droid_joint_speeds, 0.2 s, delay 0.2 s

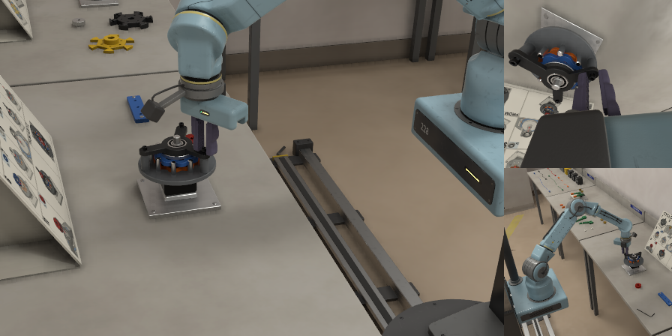R joints -25 51 -32 85 14 63 110, 645 64 116, 0 0 -100, -60 80 0, 15. Torso joints 531. Base. Camera 921 1212 743, -26 -83 -49, -96 29 2

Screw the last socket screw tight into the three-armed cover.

[0.21, -0.06, 0.38, -0.03, -0.33, -0.09, -1.10, 0.79, 0.000, 0.000, 0.000, 0.00]
